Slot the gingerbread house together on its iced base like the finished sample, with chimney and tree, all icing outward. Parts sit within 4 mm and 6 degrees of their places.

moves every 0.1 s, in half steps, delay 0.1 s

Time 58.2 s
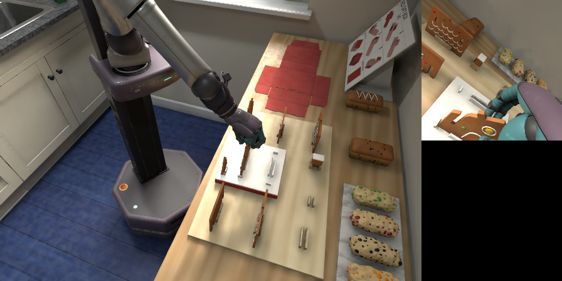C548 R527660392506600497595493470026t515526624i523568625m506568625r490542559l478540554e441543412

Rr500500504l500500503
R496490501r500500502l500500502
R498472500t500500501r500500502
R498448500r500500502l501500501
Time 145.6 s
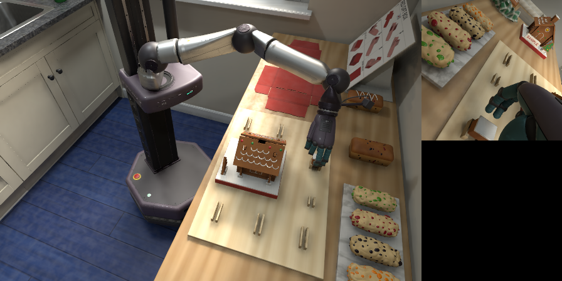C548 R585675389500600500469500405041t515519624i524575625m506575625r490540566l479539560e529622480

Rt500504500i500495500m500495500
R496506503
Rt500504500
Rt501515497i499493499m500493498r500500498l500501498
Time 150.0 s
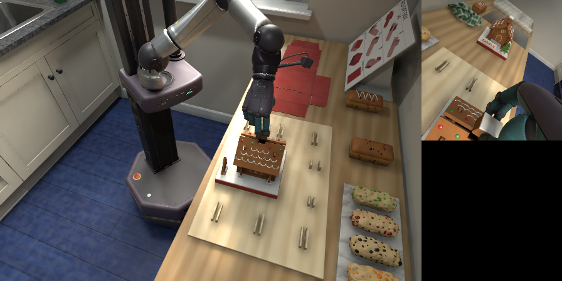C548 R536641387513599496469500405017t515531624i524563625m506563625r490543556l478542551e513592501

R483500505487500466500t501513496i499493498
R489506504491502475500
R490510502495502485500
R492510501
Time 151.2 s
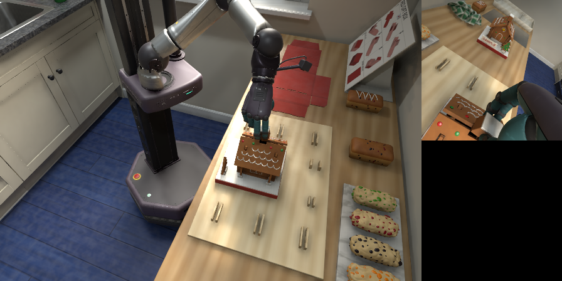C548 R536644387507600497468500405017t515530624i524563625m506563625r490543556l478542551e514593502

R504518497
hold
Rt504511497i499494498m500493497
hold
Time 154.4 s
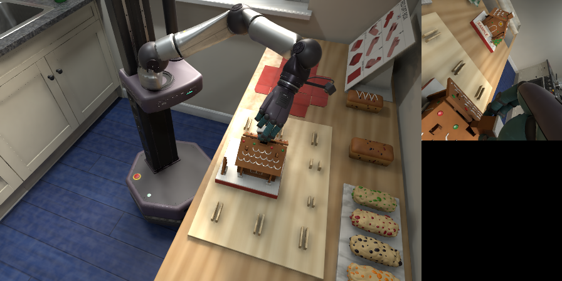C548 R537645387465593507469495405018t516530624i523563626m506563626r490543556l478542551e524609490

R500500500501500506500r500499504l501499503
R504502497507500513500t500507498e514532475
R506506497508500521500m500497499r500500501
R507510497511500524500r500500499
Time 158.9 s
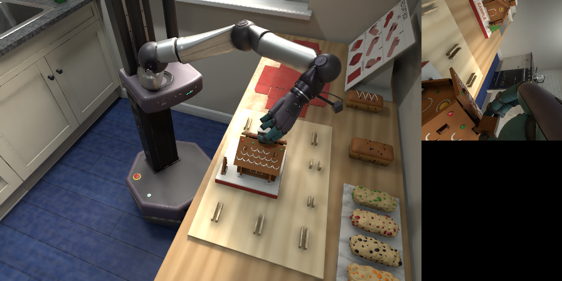C548 R537647387446582519462497407018t516530624i524563626m507563625r490543556l478542551e528618479

Rt500510497i499495498m499495498
Rt500508498i499496499m499496499
Rt500506498i500497499m500497499r500500501l500500501
R496500499t500504499m500498499r500499502l501499502
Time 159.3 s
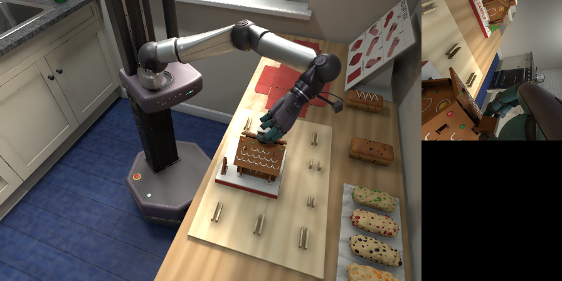C548 R537647387446582519462497408018t516530624i524563626m506563626r490543556l478542551e527618478

R496504499502498500500t500503499i500498499r500499503l501499503
R498508498502496498500t500505499i499498499r500499503l501499503
R500508498504494497500t500508498i499496499m500496499
R500508500504494497500t501512497i499494499m500495499r500500499l500500499
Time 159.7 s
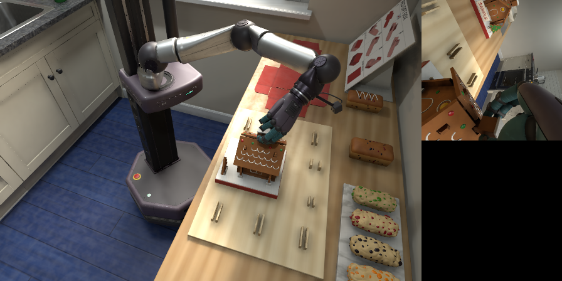C548 R537648387446582519463498407019t515529624i524563625m506563625r490542560l479541554e527618478

R500506498504494499500t501515496i499493499m500493498r500501498
Rt501513496i499493498r500501497l500501498
R498502500t500510497i499494498m500495498l500501498
Rt500507498i500496498m499496498
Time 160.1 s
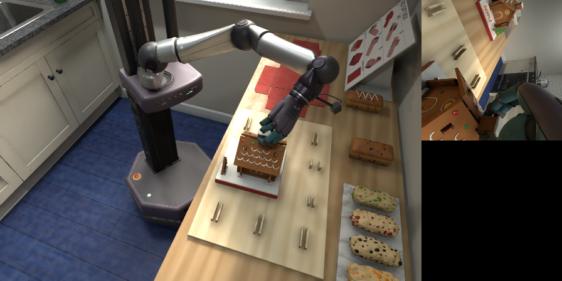C548 R538649387446582519466500406017t515531624i523563626m507563626r490542557l478541552e527618479

R498500500t500506499i500497499m499497499
R498500500r500500501l500499501
Rt501510497i499495499m500495498
Rt501508498i499496499m500496499r499500500
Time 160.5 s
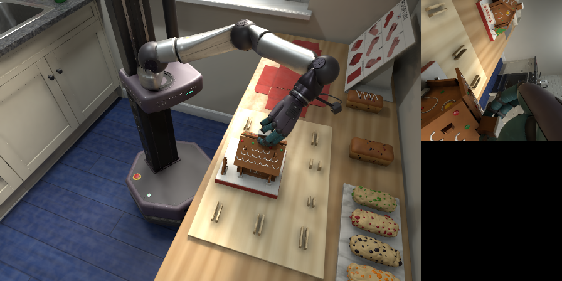C548 R538649387446582519466500406018t515530625i524563625m506563625r490542557l478541552e527618479

Rt500502500i500499500m500499500r500500499l500501499
R498498500t500498500i500501500m500501500
R500494500t500497500i500503500m500503500
R502492500t500495500i500505500m500505500
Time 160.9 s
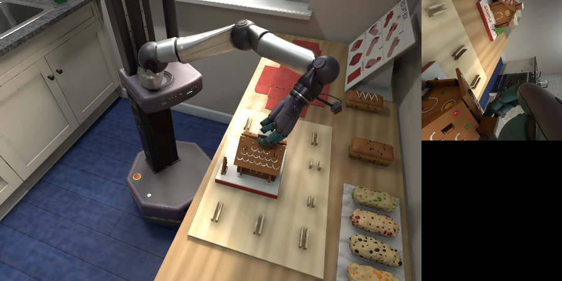C548 R538649387446582519466500406021t515528625i524564626m506564625r490542557l478542551e527618479

Rt500491500i500510500m500510500r500498503l501498503
Ri500508500m500508500r500498506l500499503
Rt500496500r500499506l501498505
Ri500501500m500501500r500499503l500500503
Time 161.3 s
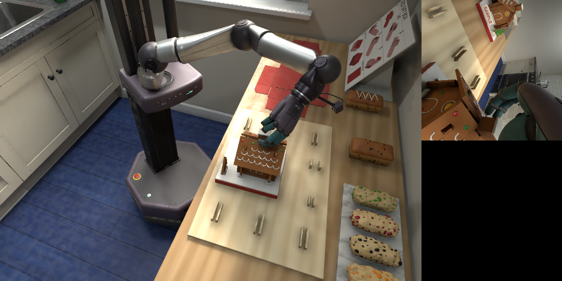C548 R538648387446582519466500406039t515520625i524574626m506574626r490540561l478540554e527618478

Rr500500502l500500503
Rr500500502l500500502
R496488501
R496472501r500500502l501500501
R496440501
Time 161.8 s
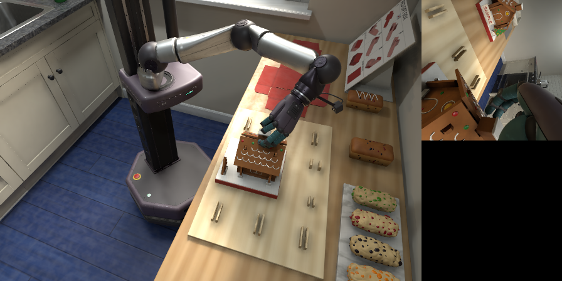C548 R538648387446582519466500406039t515520625i524574626m506574626r490540565l478540558e527618478

R496406501l500500501
R496392501t500489500i500511500m500511500l500499501
R496406503t500478500i500522500m500522500
R496436503
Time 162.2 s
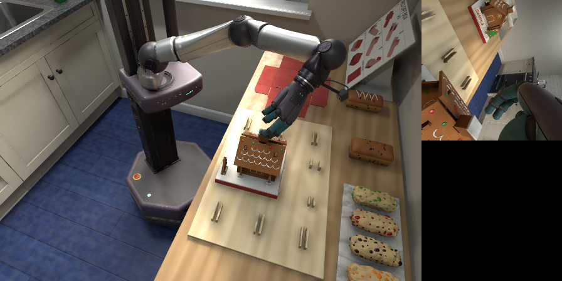C548 R538635387446582519466499406044t515518625i524577626m506577626r490540566l479539559e525612475

hold
R498486500
hold
hold
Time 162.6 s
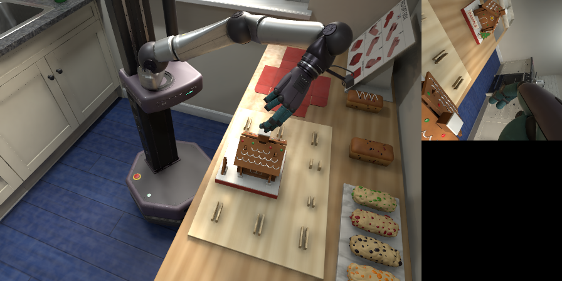C548 R538627387446582519466500406083t514498625i524596626m506596626r490540566l479539560e524608473

R496498501
hold
hold
hold
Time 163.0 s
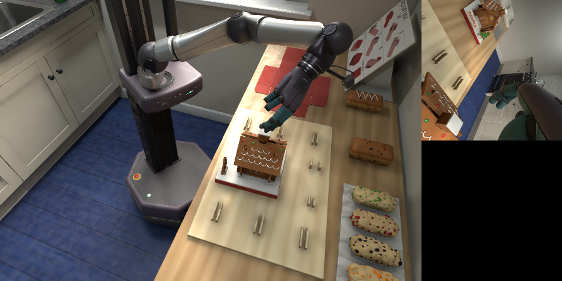C548 R538627387446582519466500406083t514498625i524596626m506596626r490540566l479539560e524608473

hold
hold
hold
hold
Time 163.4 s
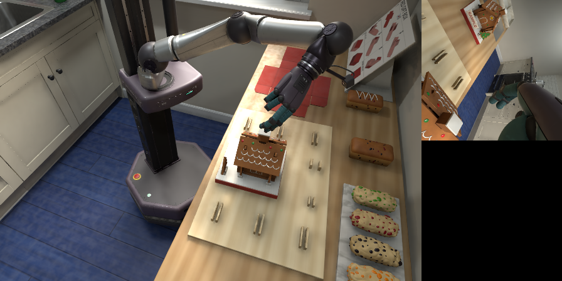C548 R538627387446582519466500406083t514498625i524596626m506596626r490540566l479539560e524608473

done
